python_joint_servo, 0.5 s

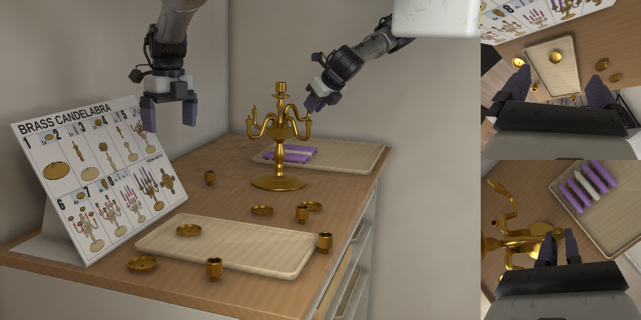R joints 65 18 -107 117 18 -97 110, 426 -21 1076, 67 -7 -74, -9 -100 2, 17. L joints 72 82 -98 107 80 -66 27, 392 496 1097, 0 0 -100, 0 -100 0, 94. Torso joints 579. Base. Camera -547 1145 1321, 71 -65 -26, -67 -74 1
right.servo_j([1.130, 0.317, -1.862, 2.035, 0.309, -1.690, 1.925])
right.gripper.move(0.017)
left.servo_j([1.260, 1.437, -1.718, 1.860, 1.390, -1.149, 0.465])
left.gripper.move(0.094)
torso.move(0.579)
base.move(0.000, 0.000, 0.000)

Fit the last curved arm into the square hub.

right.servo_j([1.118, 0.314, -1.867, 2.022, 0.296, -1.684, 1.929])
right.gripper.move(0.000)
